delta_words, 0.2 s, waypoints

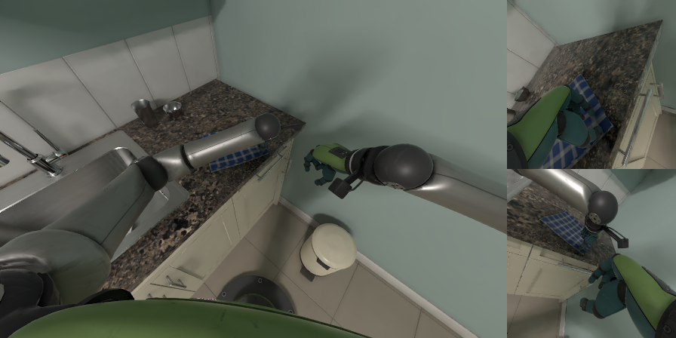R 166 408 286, -7 99 13, -46 -14 87, 18, tips 15 23 125, 15 70 126, 6 43 75, -10 40 66, -21 39 59. L 26 514 487, -1 100 1, 22 1 -98, 10, tips 15 -29 124, 15 -65 125, 7 -43 75, -10 -40 66, -21 -39 60. Camera 533, 0 80 60, 100 0 0

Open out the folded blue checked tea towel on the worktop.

R up 1 tipaway 0t500500500i500500500m500500500r500500500l500500500 L left 1 close 9t500494500i501507500m500500500r500500500l500500500
